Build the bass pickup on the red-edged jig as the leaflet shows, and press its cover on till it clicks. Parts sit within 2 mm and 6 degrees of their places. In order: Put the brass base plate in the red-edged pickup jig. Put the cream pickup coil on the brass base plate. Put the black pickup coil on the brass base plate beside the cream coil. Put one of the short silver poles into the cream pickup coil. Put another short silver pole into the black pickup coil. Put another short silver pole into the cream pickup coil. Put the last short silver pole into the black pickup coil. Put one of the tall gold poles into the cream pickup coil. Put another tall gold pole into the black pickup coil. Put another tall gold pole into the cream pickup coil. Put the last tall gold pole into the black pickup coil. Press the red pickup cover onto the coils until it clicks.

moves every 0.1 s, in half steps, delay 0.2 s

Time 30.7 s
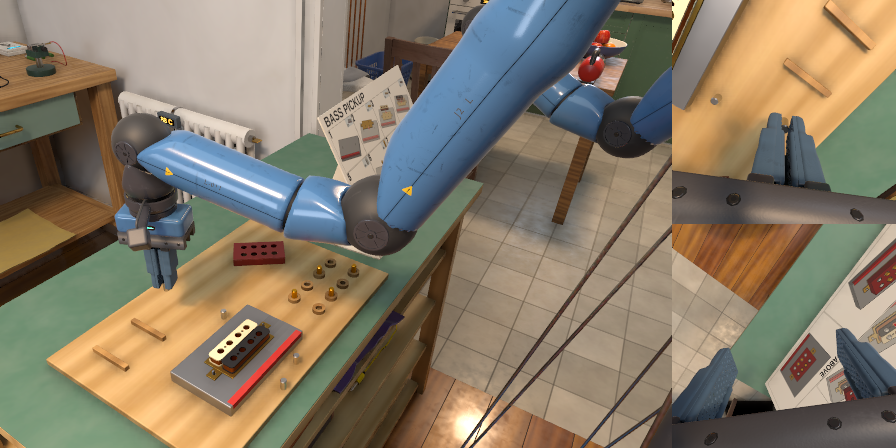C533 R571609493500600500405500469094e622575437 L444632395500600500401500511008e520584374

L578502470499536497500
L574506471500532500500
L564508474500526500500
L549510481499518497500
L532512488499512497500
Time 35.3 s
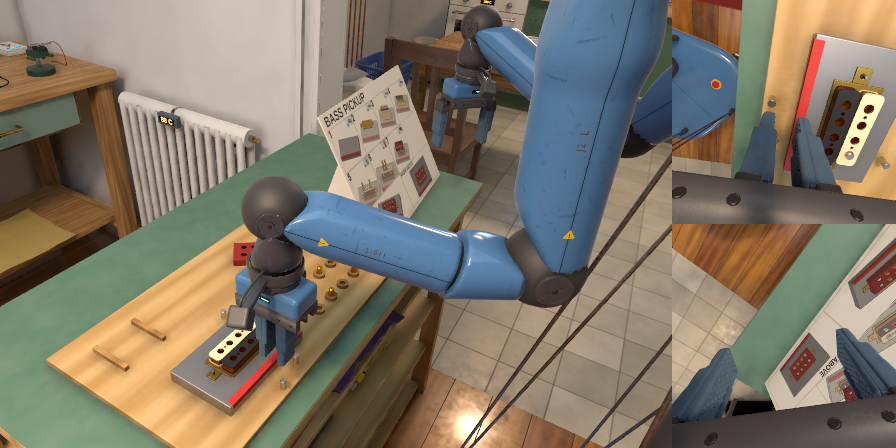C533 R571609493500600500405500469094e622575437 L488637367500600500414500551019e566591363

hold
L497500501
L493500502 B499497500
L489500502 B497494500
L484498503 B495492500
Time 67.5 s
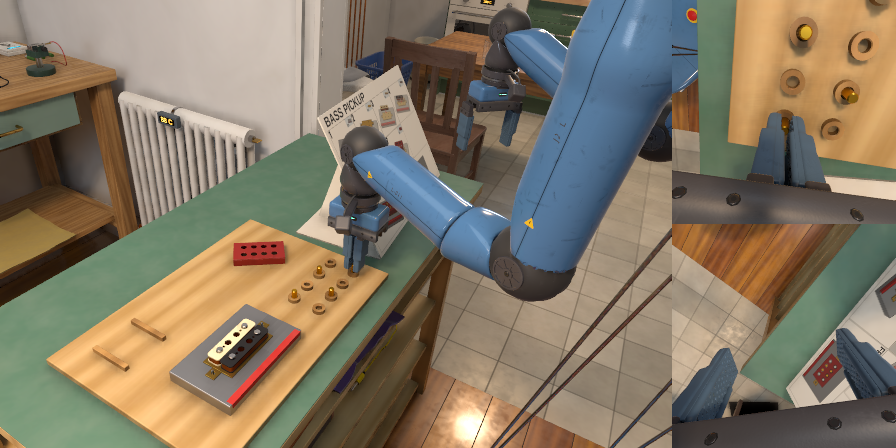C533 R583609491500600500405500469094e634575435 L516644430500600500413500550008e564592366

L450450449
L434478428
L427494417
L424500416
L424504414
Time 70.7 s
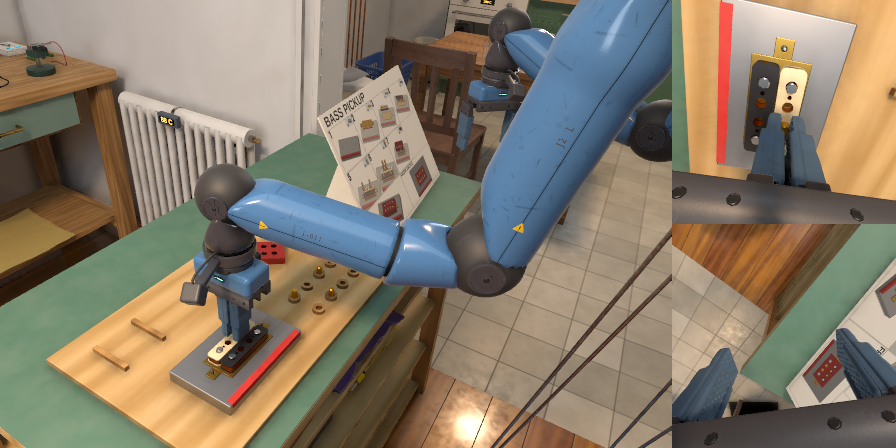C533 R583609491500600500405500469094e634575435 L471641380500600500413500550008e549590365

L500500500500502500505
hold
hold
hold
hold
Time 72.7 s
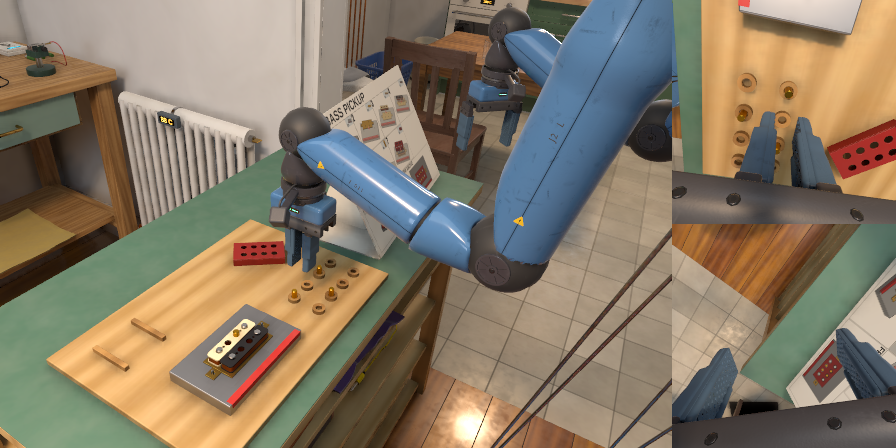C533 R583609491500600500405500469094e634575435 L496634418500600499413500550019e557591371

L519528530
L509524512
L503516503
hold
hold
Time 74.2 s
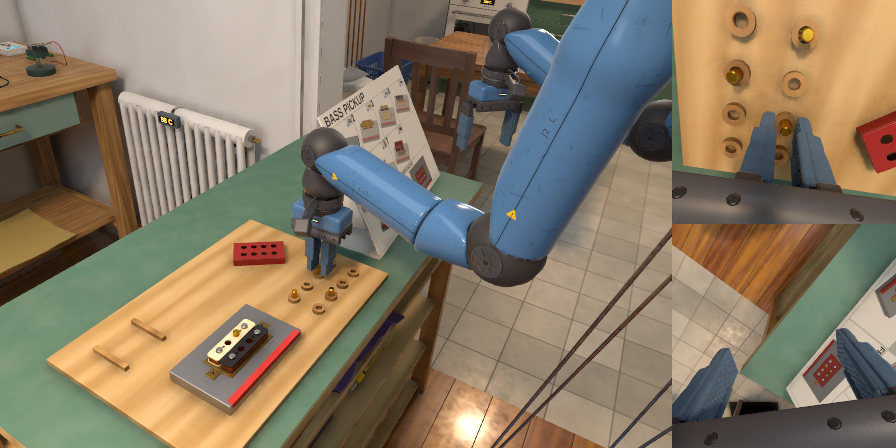C533 R583609491500600500405500469094e634575435 L501646427500600500413500550019e558591372

L500500500
hold
hold
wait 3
L500480500
L499458497
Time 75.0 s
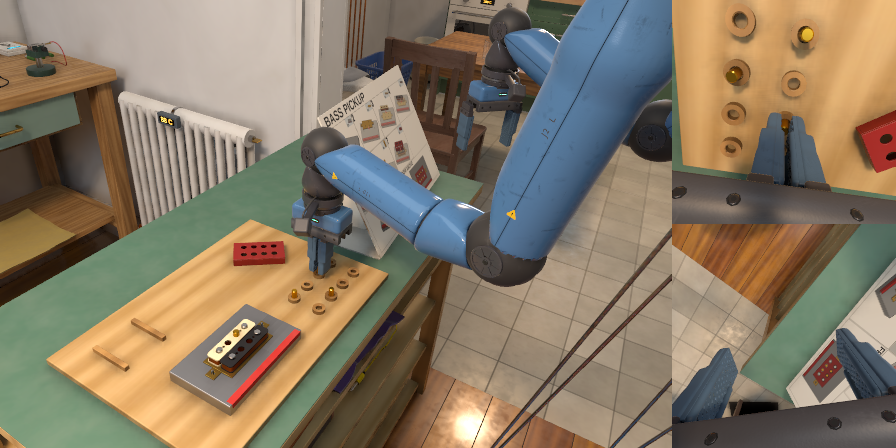C533 R583609491500600500405500469094e634575435 L501646427500600499413500550008e557591372

L492440480
L480432459
L469452432
L462478410
L453492399
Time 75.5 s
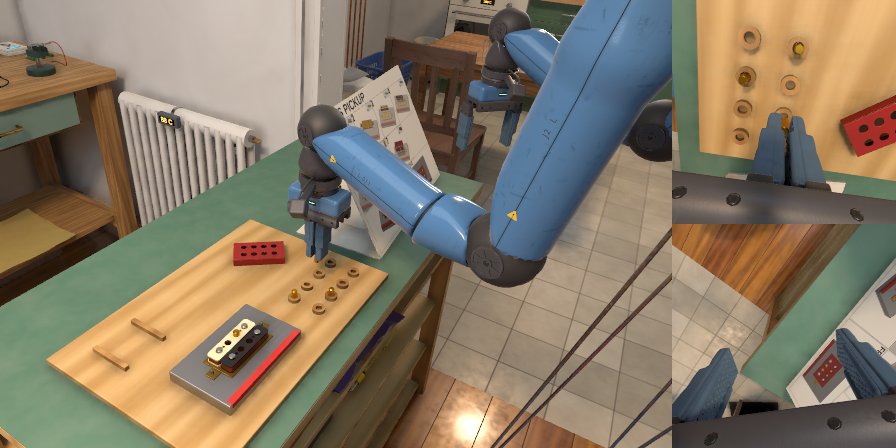C533 R584609491500600500405500469094e634575435 L497633421500600500414500550008e557591370

L447496397
L450500394
L454502395
L458502409
L461504429
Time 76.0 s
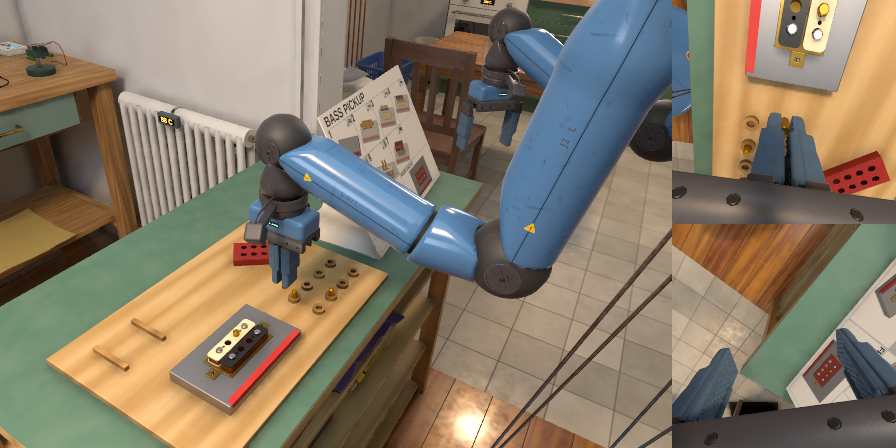C533 R583609491500600500405500469094e634575435 L486631397500600500413500550008e557591366

L472510448
L479516463
L489516477
L496516488
L500510494
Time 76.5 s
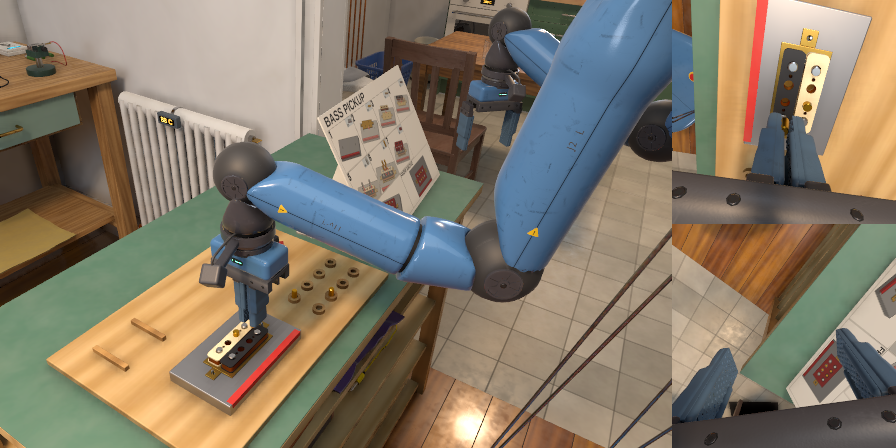C533 R583609491500600500405500469094e634575435 L477634378500600500413500550008e554591364

hold
hold
hold
L500500500
L500502500
L498506499
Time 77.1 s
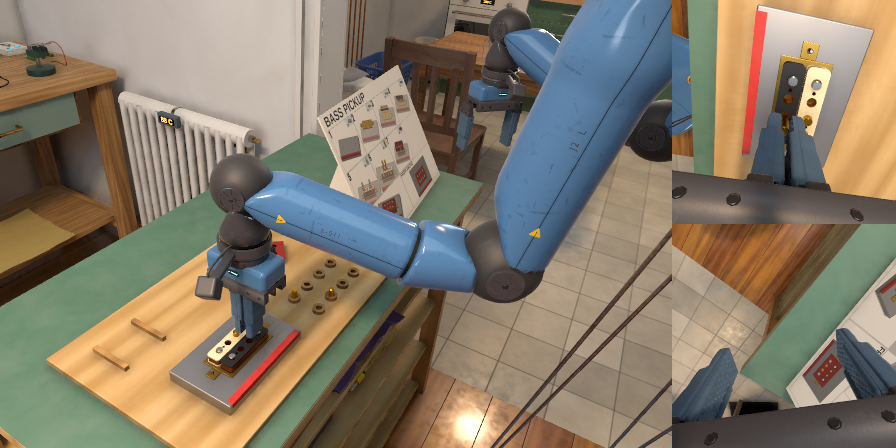C533 R583609491500600500405500469094e634575435 L476635377500600499413500550008e554591364

L498510499
L499510497
L501510498
L500512500
L500512500
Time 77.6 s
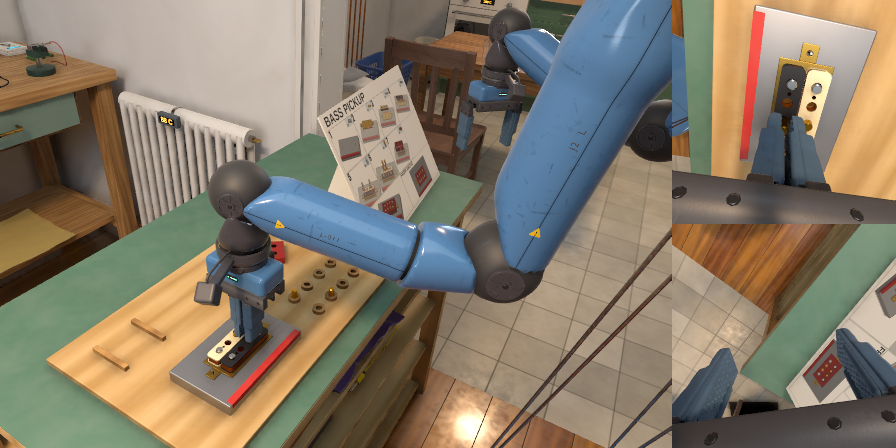C533 R583609491500600500405500469094e634575435 L476638377500600499413500550008e554591364

L498510499
L501508498
L501504498
L500502500
hold
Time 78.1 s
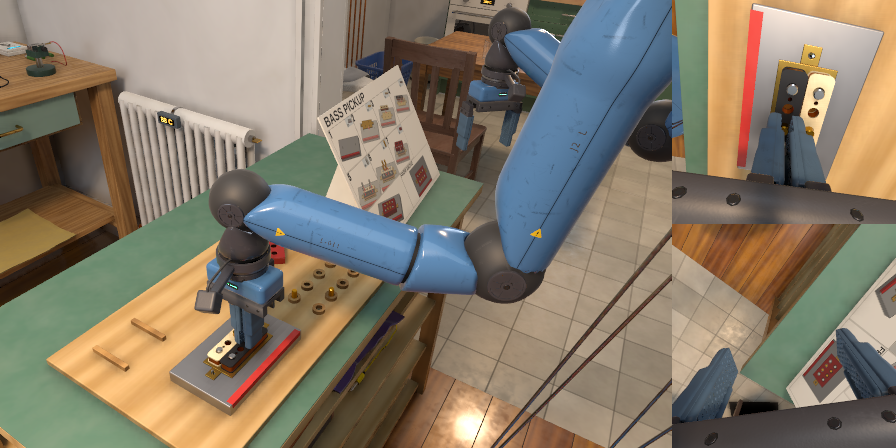C533 R583609491500600500405500469094e634575435 L476641376500600500413500550008e554591364

hold
L500502500500500500515
L500502500500500500505
hold
hold
hold
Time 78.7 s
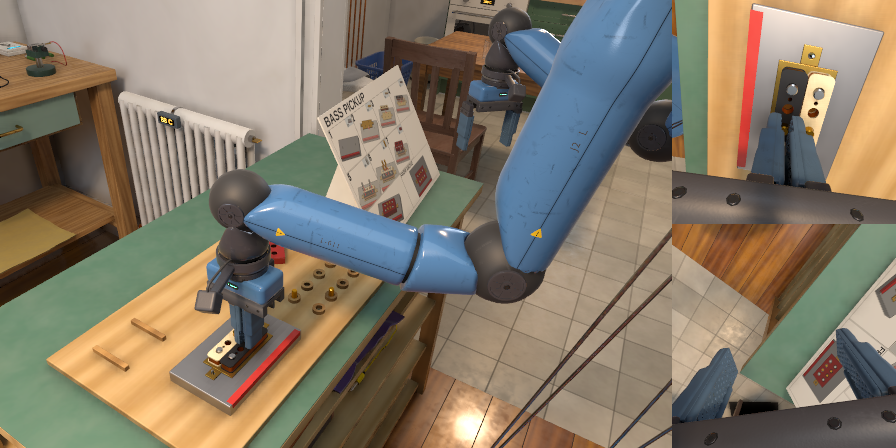C533 R583609491500600500405500469094e634575435 L476641376500600499413500550009e554591364

hold
hold
hold
L500492500
L501476498
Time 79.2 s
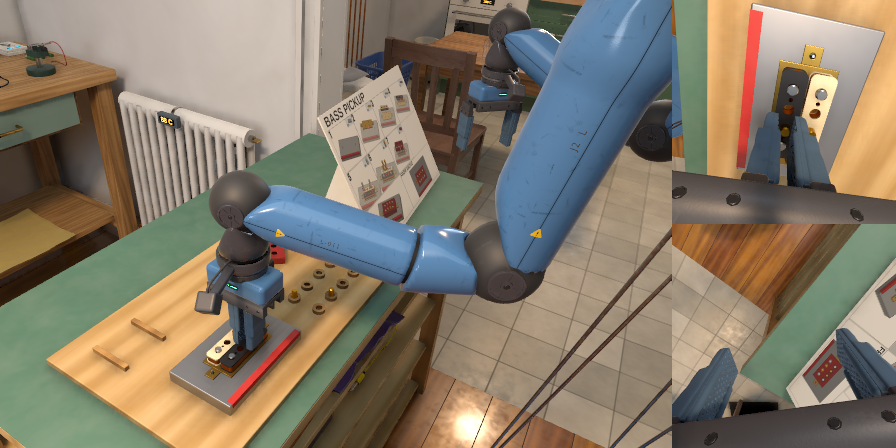C533 R583609491500600500405500469094e634575435 L476641376500600499413500550013e554591364

L512468508
L532472535
L551480560500500500506
L562490571
L565496574
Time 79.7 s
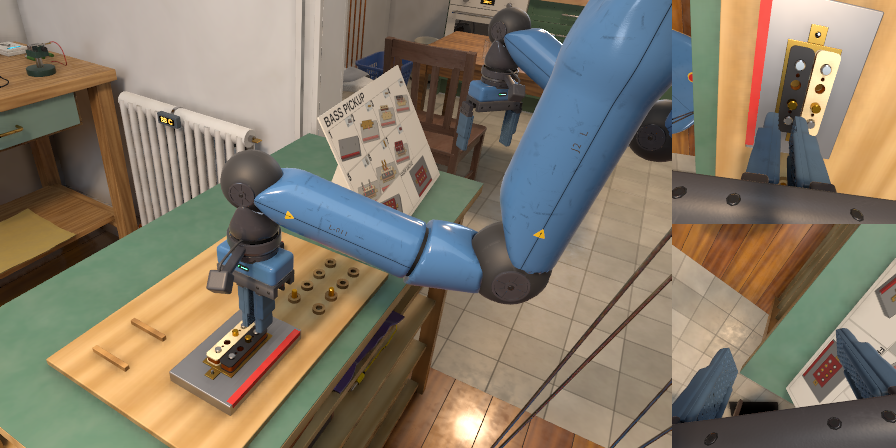C533 R583609491500600500405500469094e634575435 L481635381500600499413500550013e556591364

L565496574
L565498574
L563504573
L558512569
L545524554
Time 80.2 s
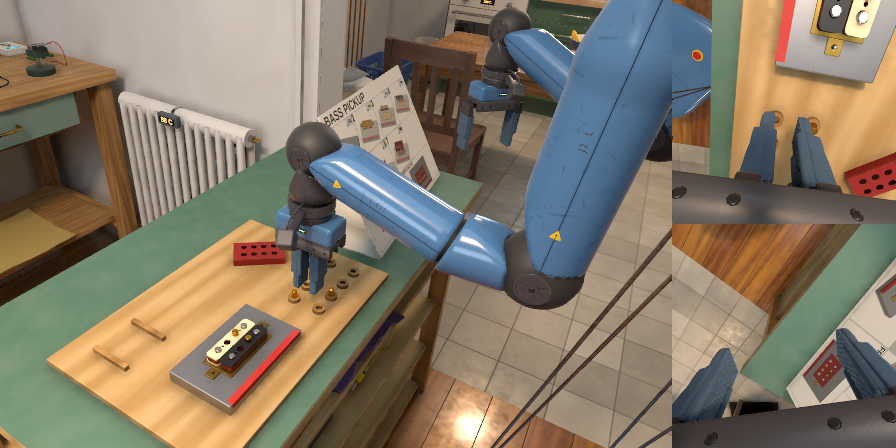C533 R583609491500600500405500469094e634575435 L500634404499600499414500550019e566592363

L530530534
L517526519
L506518508
L501510503
L500502500
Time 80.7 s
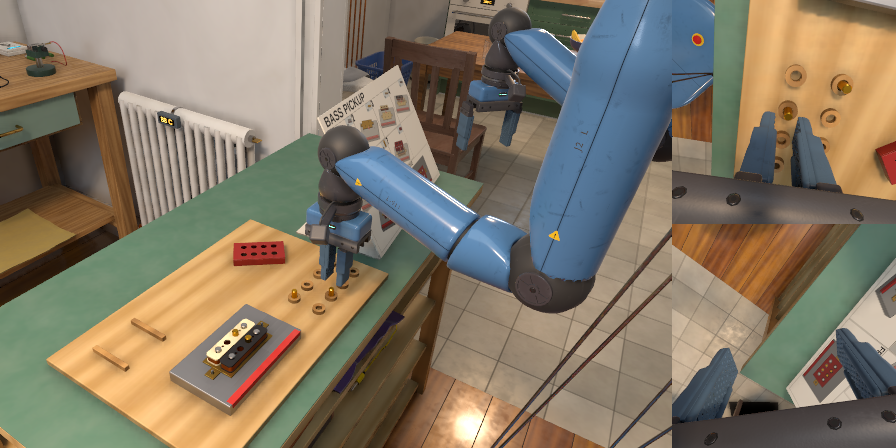C533 R583609491500600500405500469094e634575435 L507640413500600499413500550019e568592362

hold
hold
L496512501
L492524499
L492524499
L496518501
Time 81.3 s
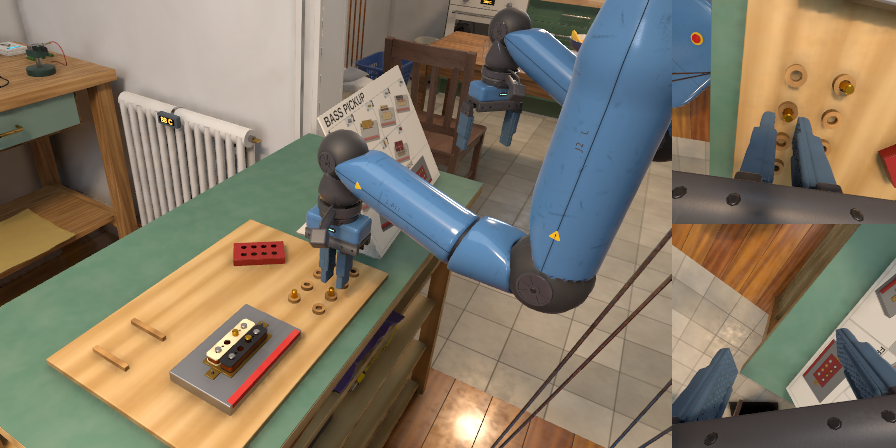C533 R584609491500600500405500469094e634575435 L507643413500600499413500550019e567592362

L500510500
hold
hold
L500500500500500500481
hold
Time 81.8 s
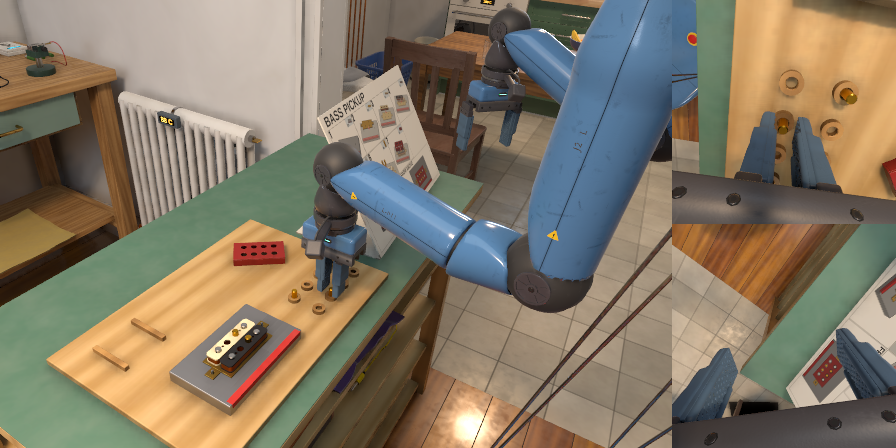C533 R583609491500600500405500469094e634575435 L506646413500600499413500550019e567592362

hold
hold
hold
hold
hold
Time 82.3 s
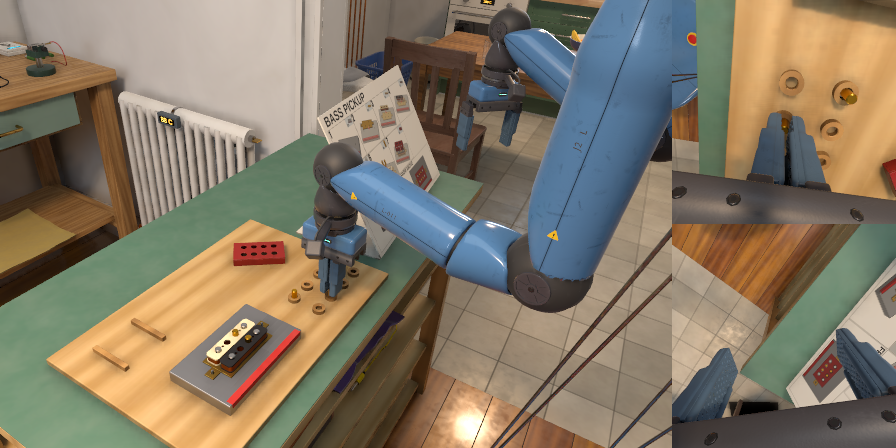C533 R583609491500600500405500469094e634575435 L506646413500600499413500550008e567592362

hold
L501480498
L499460497
L489442488
L476436472
L455452452500498500500
L436474435
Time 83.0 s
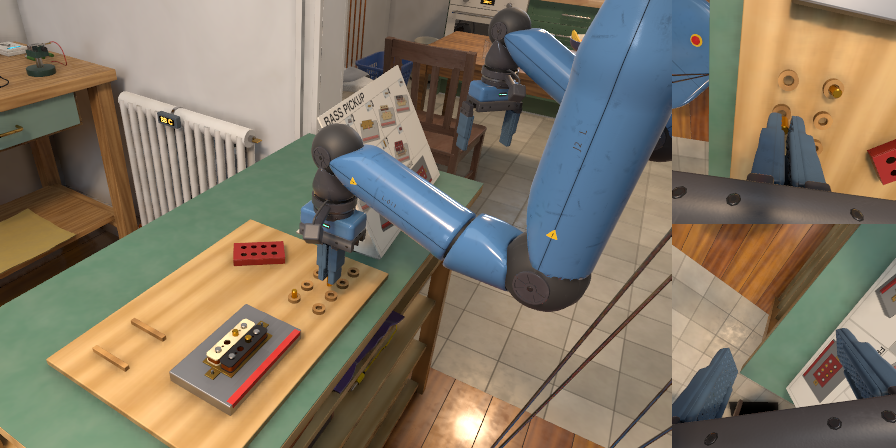C533 R583609491500600500405500469094e634575435 L504636411500600500413500550008e567592362

L424488427
L421494423
L423498424
L426502427
L432504434
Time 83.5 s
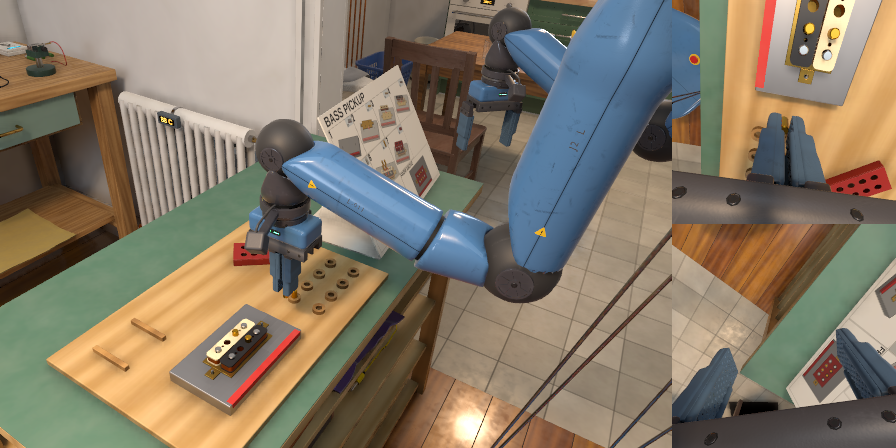C533 R583609491500600500405500469094e634575435 L486631392500600500413500549008e560592365

L440504443
L456510457
L471514469
L483516481
L493516491
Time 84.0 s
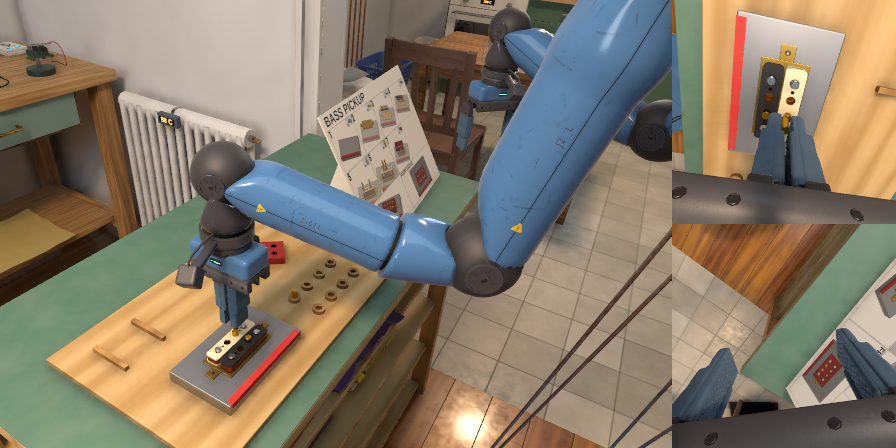C533 R583609491500600500405500469094e634575435 L470633376500600500413500549008e547590365

L499510497500498500500
hold
L500500500
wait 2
L498504499
L497506501
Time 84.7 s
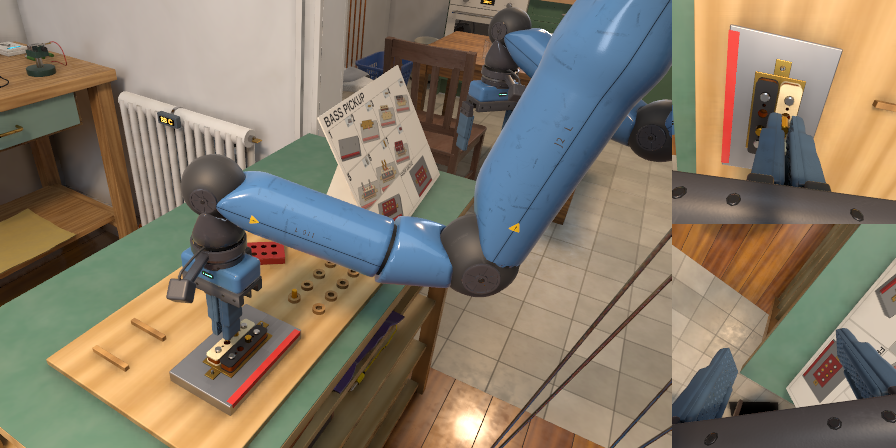C533 R583609491500600500405500469094e634575435 L469635375500600500413500549008e547589365

L497508501
L499510502
L500512500
L500512500
L500510500
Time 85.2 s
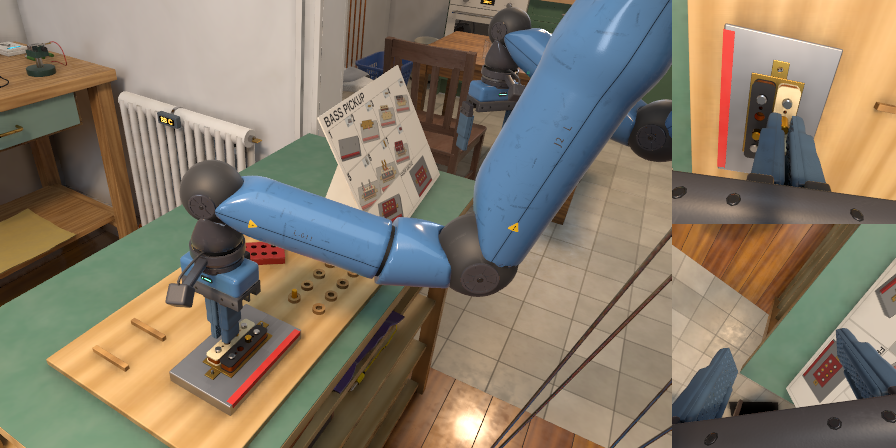C533 R583609491500600500405500469094e634575435 L468638376500600500413500549008e546589365

L500510500
L500510500
L500506500
hold
hold
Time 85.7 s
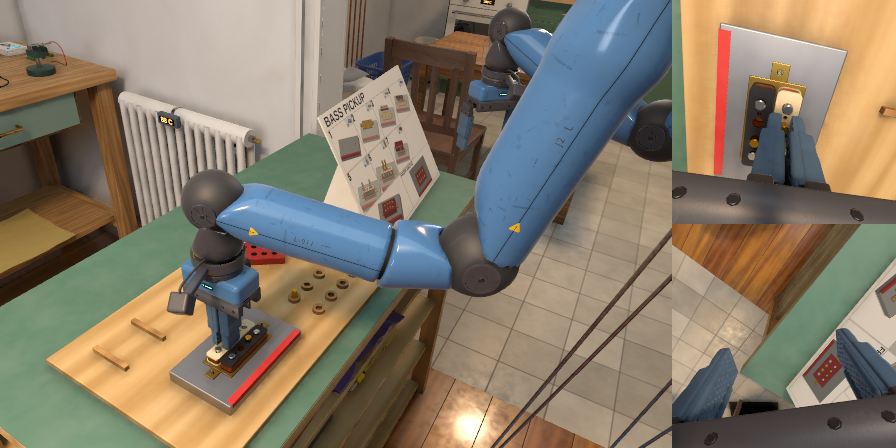C533 R584609491500600500405500469094e634575435 L468640375500600500413500549008e547589365

L500502500500500500514
L500502500500500500506
hold
hold
hold
hold
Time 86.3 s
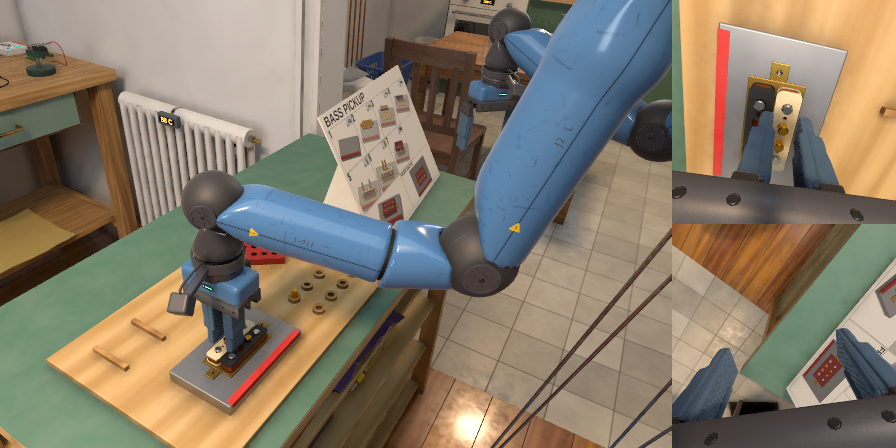C533 R583609491500600500405500469094e634575435 L468641376500600500413500549014e547590365

L502496501
L502482501
L506470508
L523470538
L544480568500502500505
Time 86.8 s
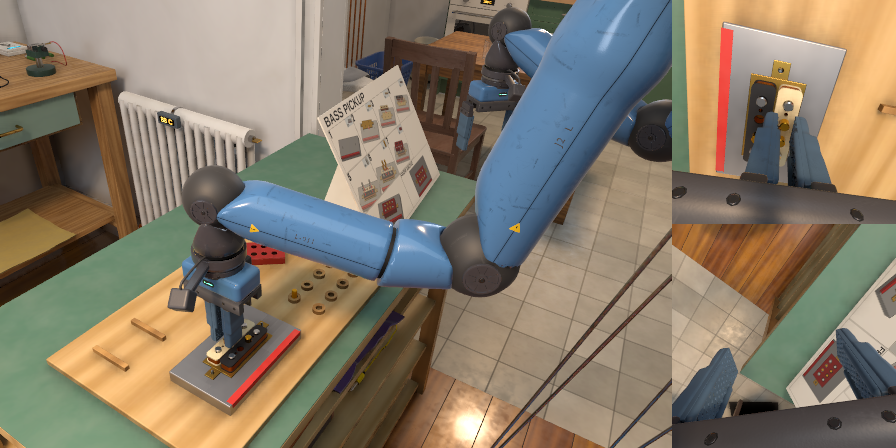C533 R583609491500600500405500469094e634575435 L468638376500600500413500549014e547590365

L554488587
L557494592
L554500589
L549506583
L541518570
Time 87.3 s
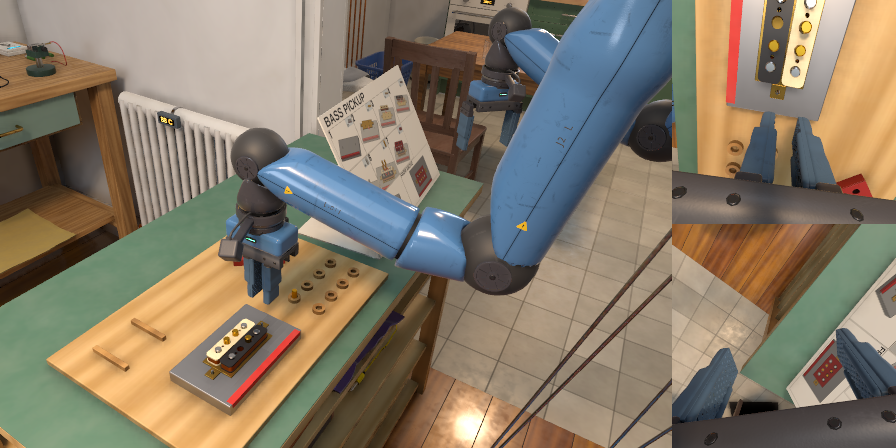C533 R584609491500600500405500469094e634575435 L481634396499600499413500549019e553591367

L532528554
L517530531
L507522511
L501512503
hold
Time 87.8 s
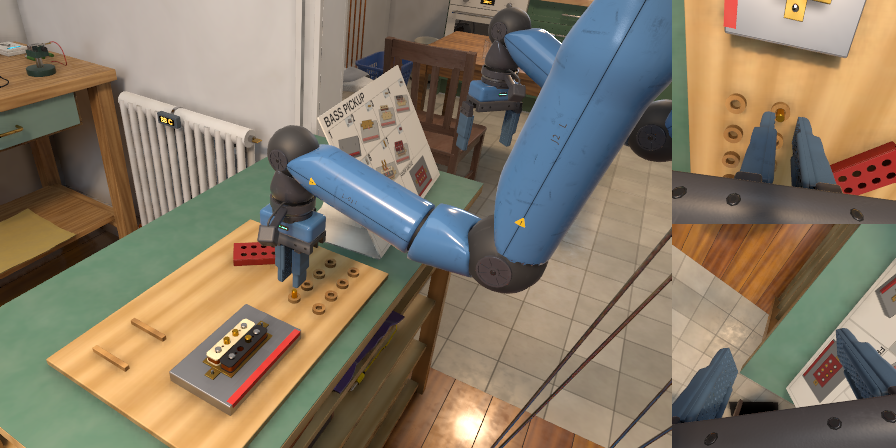C533 R583609491500600500405500469094e634575435 L489640411500600499413500549019e557591369

hold
L500502500
L504510499
L507520498
L505524498
L503522499
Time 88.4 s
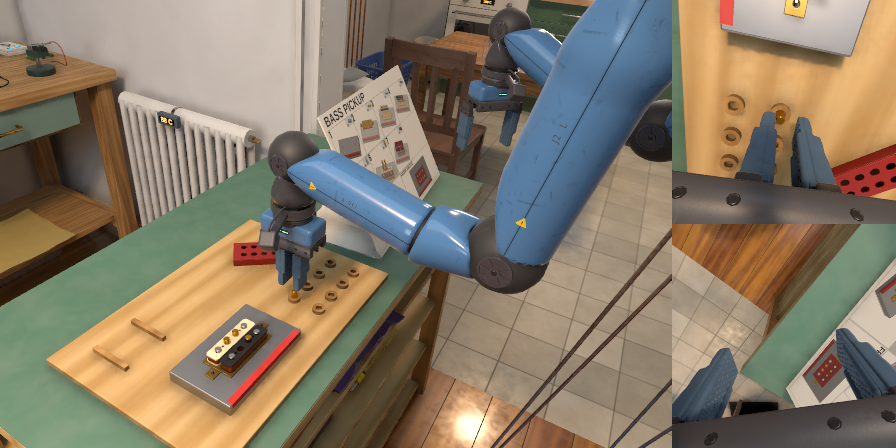C533 R583609491500600500405500469094e634575435 L490643411500600500413500549019e558591368

hold
L499502502
hold
L500500500500502500481
hold
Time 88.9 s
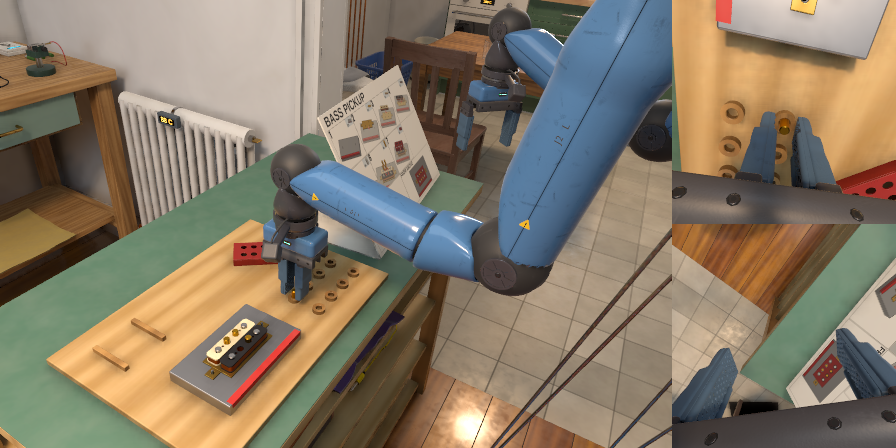C533 R583609491500600500405500469094e634575435 L490646411500600500413500549019e558591368

L501500498500500500500
hold
L500498500
hold
hold
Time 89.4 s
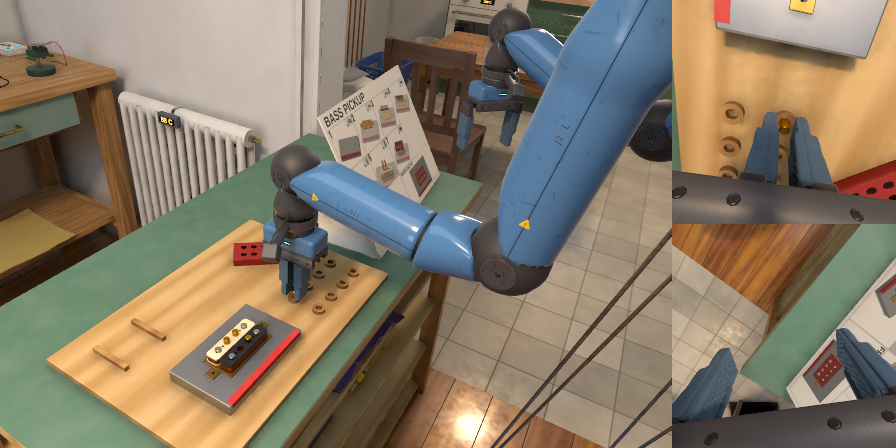C533 R583609491500600500405500469094e634575435 L490646411500600500413500550009e558591368

hold
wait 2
L502482501
L501462498
L496444482
L486436461
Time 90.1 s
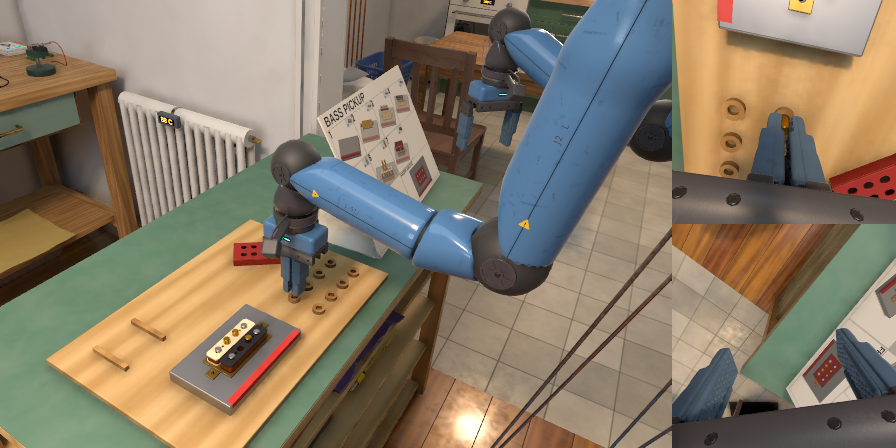C533 R583609491500600500405500469094e634575435 L490642411500600500413500550008e558591368

L473452433
L458474409
L453490399
L455498399
L461504412
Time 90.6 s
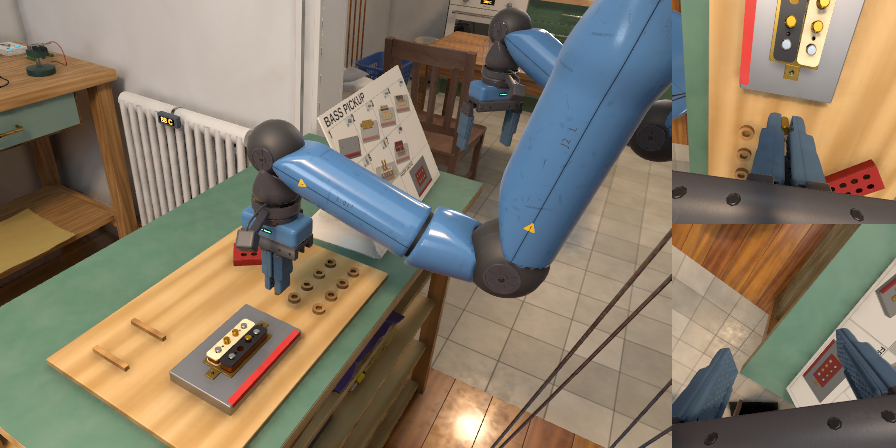C533 R584609491500600500405500469094e634575435 L483632394500600500413500550008e556591366

L468506429
L476508449
L487512466
L492514480500498500500
L495514490500498500500
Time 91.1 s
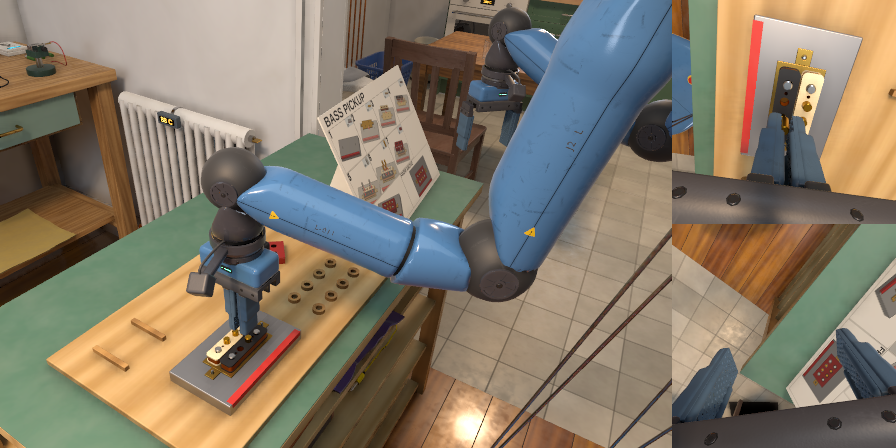C533 R583609491500600500405500469094e634575435 L474634374500600500413500550008e552591364

hold
L501502498
hold
hold
hold
L500502500
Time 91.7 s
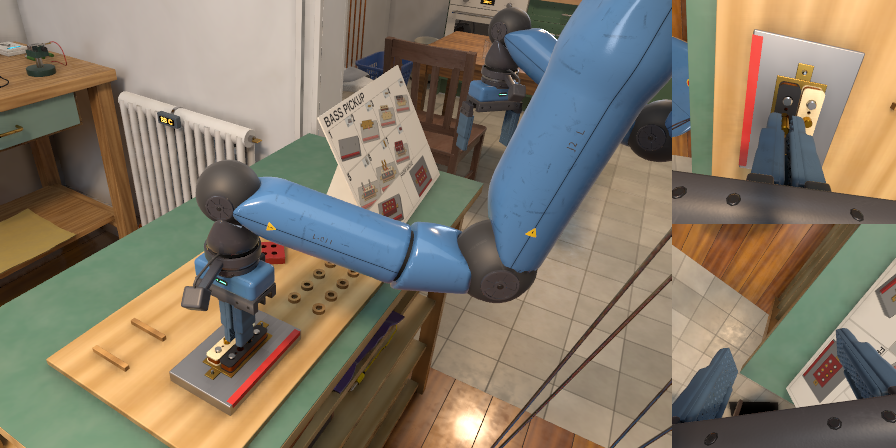C533 R583609491500600500405500469094e634575435 L474636373500600500413500549008e552591364

L500506500
L500508500
L500510500
L501510498
L501510498
L501512498
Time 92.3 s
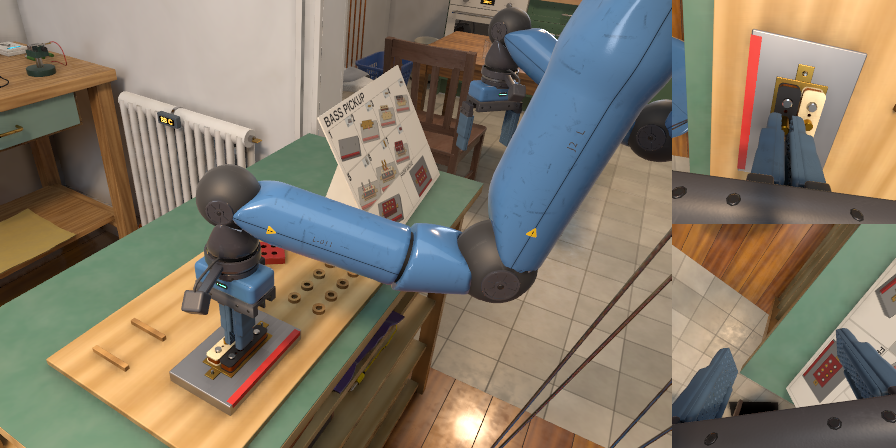C533 R583609491500600500405500469094e634575435 L473637373500600500413500549008e552591364

L500512500
L498510499
L499506497
L501502498
hold
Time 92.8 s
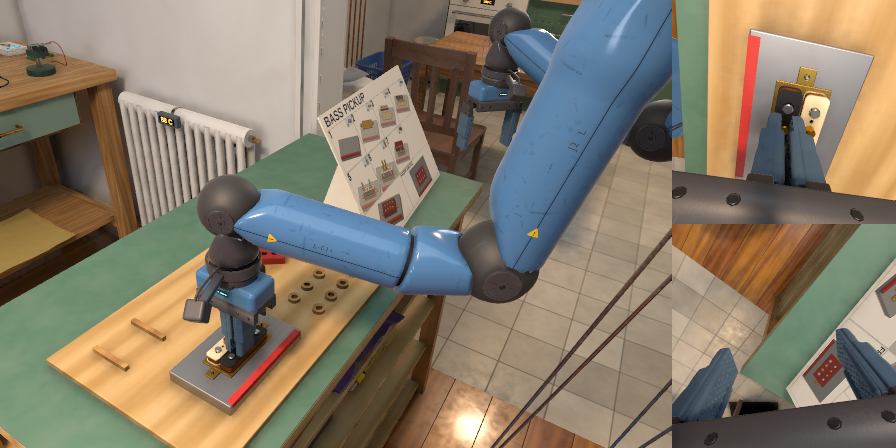C533 R583609491500600500405500469094e634575435 L473641373500600500413500549008e552591363

hold
L500500500500500500514
L500500500500500500505
hold
hold
hold
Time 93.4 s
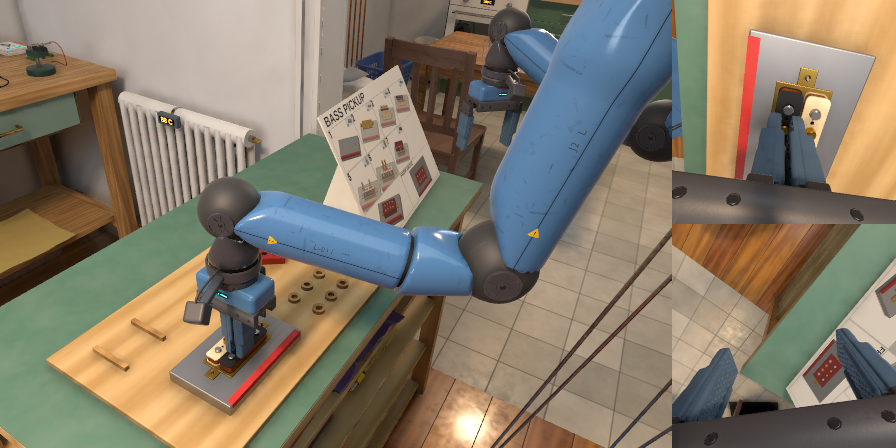C533 R583609491500600500405500469094e634575435 L474641372500600500413500549016e552591363

hold
hold
L500486500
L500470500
L499468527500510500500
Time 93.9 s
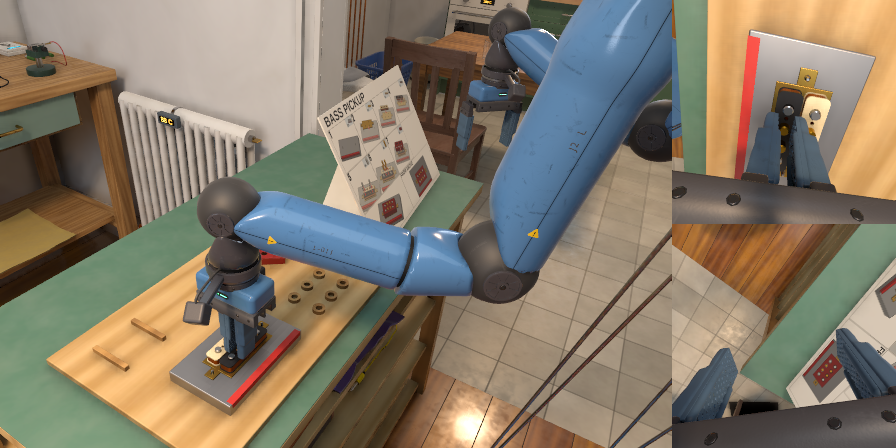C533 R583609491500600500405500469094e634575435 L474641372500600500413500549013e552591363

L498478567500524500540
L498488590500532500540
L498496597500534500540
L498500597500536500540
L496500596500536500540
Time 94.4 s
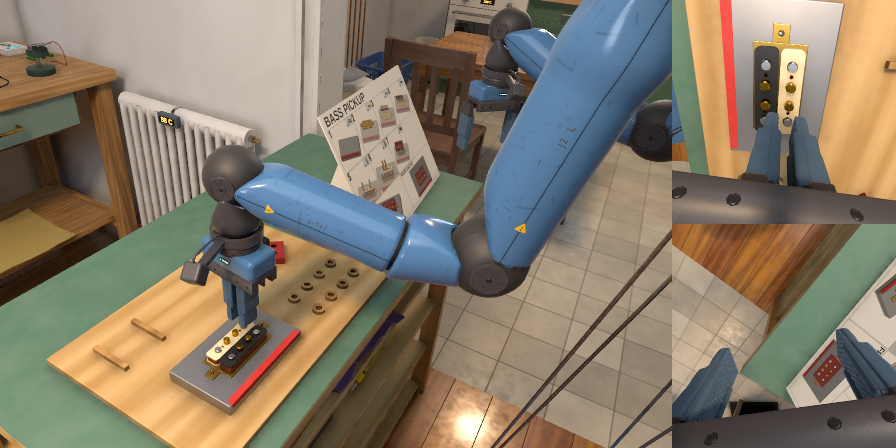C533 R583609491500600500405500469094e634575434 L473635385500600500421500562013e550590366

L497498594500536500538
L497494594502536501500
L497494594503536499500
L499498593503536499500
L499502595502536501500
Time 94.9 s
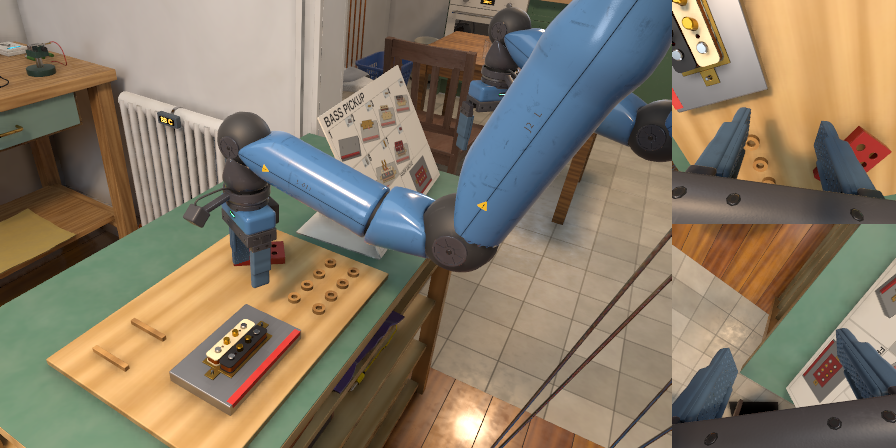C533 R583609491500600500405500469094e634575434 L472634411500600499447500585064e542587375

L499504595500536500500
L500516578500532500500
L498532559502526501500
L499534534502516501500
L500528511
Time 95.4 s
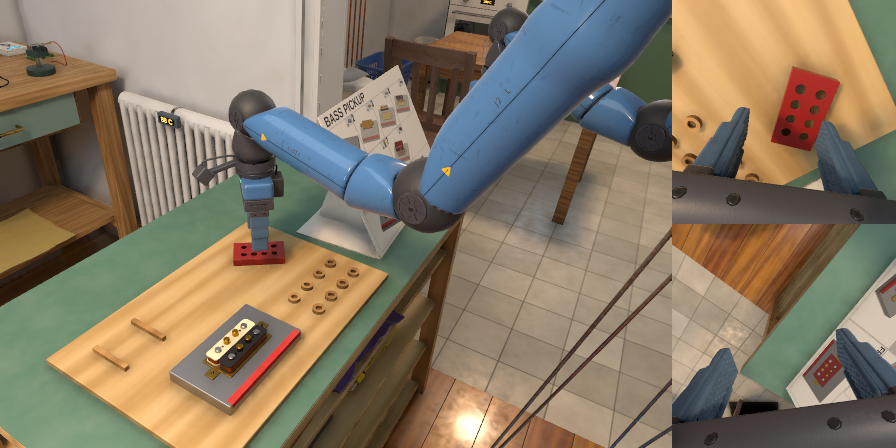C533 R583609491500600500405500469094e634575434 L472636436500600499478501598064e535582387

L502518501
hold
hold
hold
L496510499
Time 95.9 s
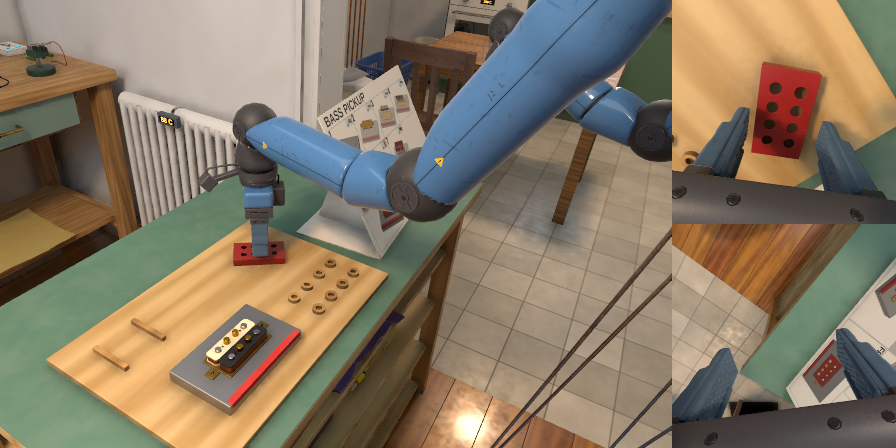C533 R583609491500600500405500469094e634575435 L472643441500600500485500599064e533580390

L494522498
L495522496
L497516497
L499508497
L500502500
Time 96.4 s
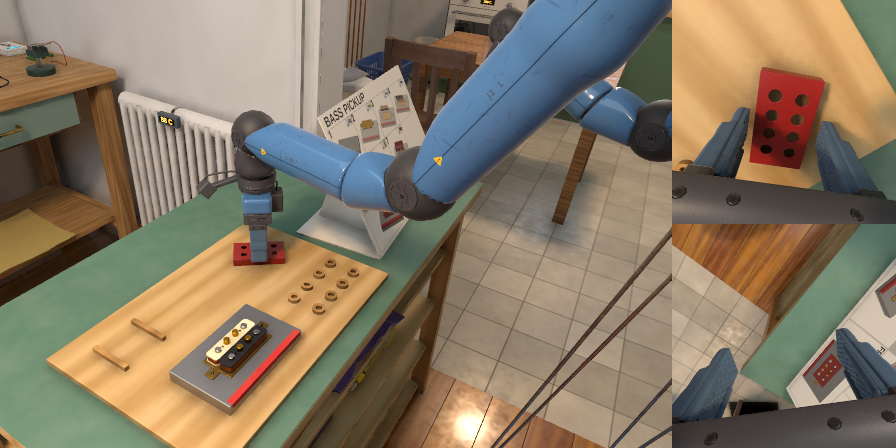C533 R583609491500600500405500469094e634575435 L471647440500600500485500599064e533580390

hold
L500500500500500500479
hold
hold
hold
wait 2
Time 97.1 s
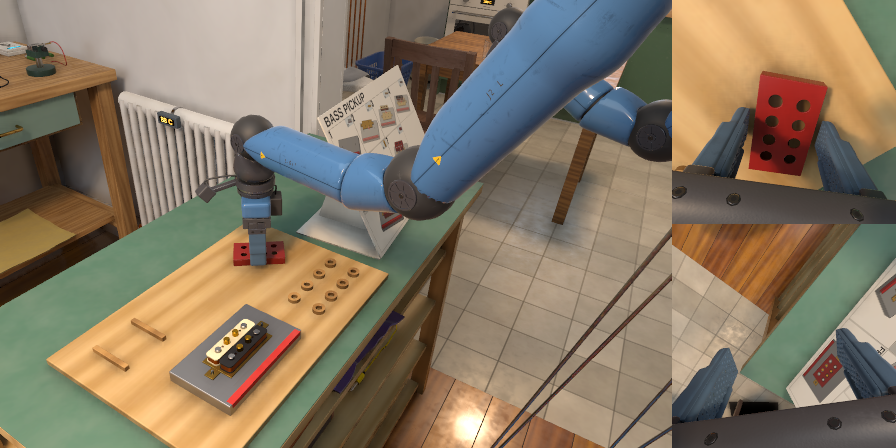C533 R583609491500600500405500469094e634575435 L471648440500600500485500599055e532580390

hold
hold
L501482498
L501464496500498500500
L502444488500486500500
L505436474500476500500
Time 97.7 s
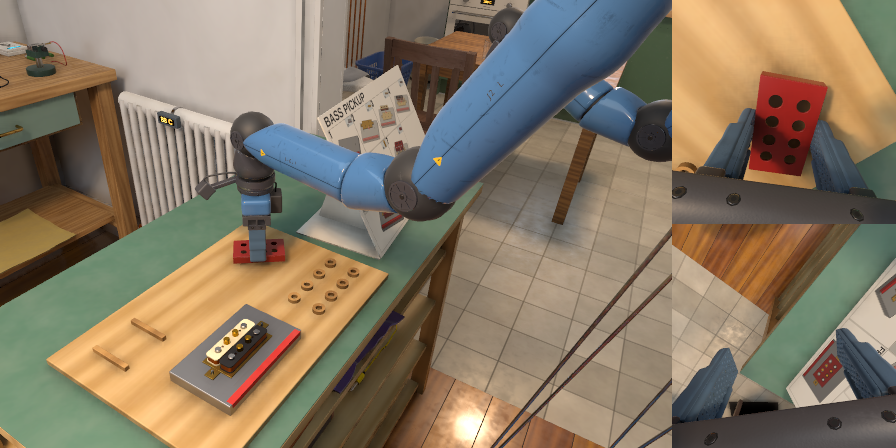C533 R583609491500600500405500469094e634575435 L471645440500600500485500599053e533580390

L503448448500470500500
L501470424498466499500
L500488409499464497500
L500496404501466498500
L499500406500466500500
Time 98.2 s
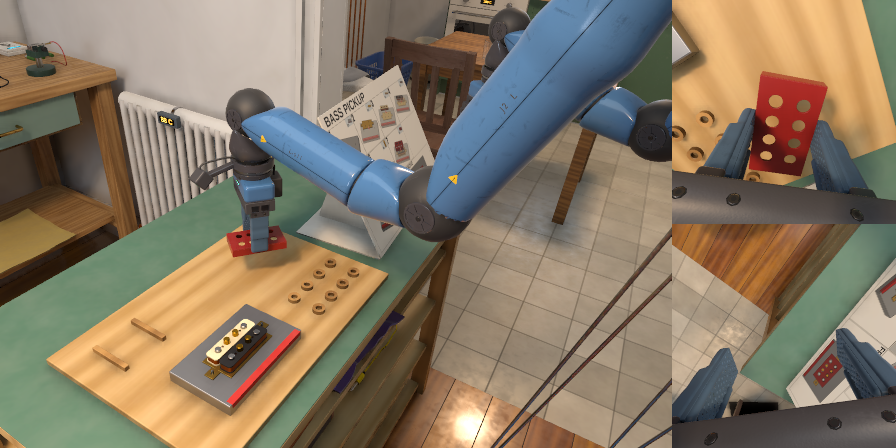C533 R583609491500600500405500469094e634575435 L471633424500600500457500590053e538585381

L498500410498466499500
L498498410498466499500
L501498407498466499500
L503500408500466500500
L505504413499466502500
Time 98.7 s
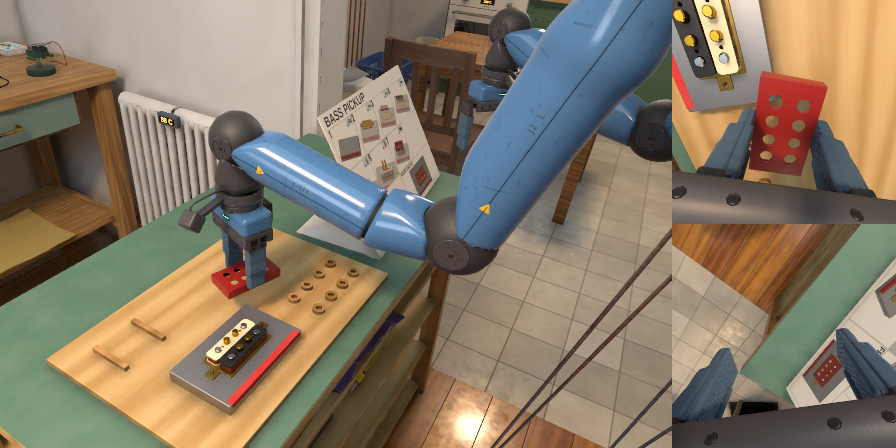C533 R583609491500600500405500469094e634575435 L471632401500600500433500574053e543588372

L504504423497470501500
L500504434498476499500
L500508451498482499500
L499512468500490500500
L498512480500496500500
